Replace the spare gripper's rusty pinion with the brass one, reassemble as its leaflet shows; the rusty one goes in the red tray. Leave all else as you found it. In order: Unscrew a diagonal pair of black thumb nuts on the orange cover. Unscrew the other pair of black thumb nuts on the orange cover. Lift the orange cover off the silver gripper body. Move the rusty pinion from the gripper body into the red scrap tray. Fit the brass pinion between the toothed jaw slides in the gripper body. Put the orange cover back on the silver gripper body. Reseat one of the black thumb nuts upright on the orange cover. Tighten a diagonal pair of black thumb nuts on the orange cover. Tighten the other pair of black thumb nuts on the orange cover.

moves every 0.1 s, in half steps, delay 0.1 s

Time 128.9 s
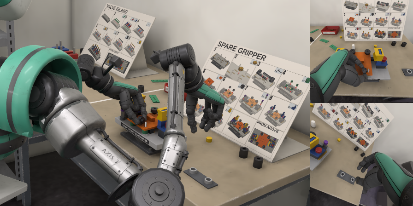C521 R535607494500600500581500558019t515530624i524564625m506564625r490540566l478539559e507607409 L497622536547582467442500418010t515471624i515436626m507455564r490458557l478459552e382618543

L497468496
L497462494502502502500
L497460492508506501500
L499472492516514501500
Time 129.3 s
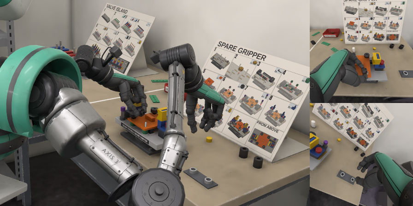C521 R535607494500600500581500558019t515530624i524564625m506564625r490540566l478539559e507607409 L496615535546583468441502420011t515472624i515437625m507455564r490457557l478459552e384615544

L501488494524520500500e497478517
L504496497529522501500
L502498498529524501500
L501498496529524501500
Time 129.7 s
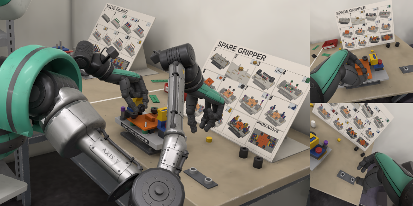C521 R535607494500600500581500558019t515530624i524564625m506564625r490540566l478539559e506607409 L497613534540589478428516432011t515472624i515437625m507455564r490457557l478459552e384611548

L501498494529522501500
L501498496529522501500
L501498496528524499500
L501498496528524499500
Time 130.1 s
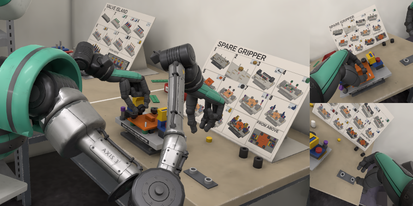C521 R535607494500600500581500558019t515530624i524564625m506564625r490540566l478539559e506607409 L497613534537592491418528450011t515472624i515437625m507455564r490457557l478459552e383608550

L501498494529522501500
L501500494529522501500
L501500496529522501500
L501500496529524501500
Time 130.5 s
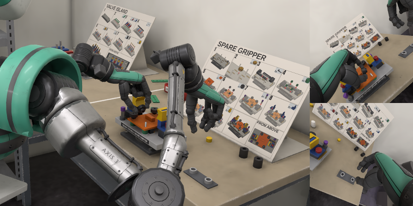C521 R535607494500600500581500558019t515530624i524564625m506564625r490540566l478539559e506607409 L497613533536593505411536471011t515472624i515437625m507455564r490457557l478459552e382605552

L501498496528524499500
L499500494528522499500
L499500496529522501500
L501500496529524501500e496474515
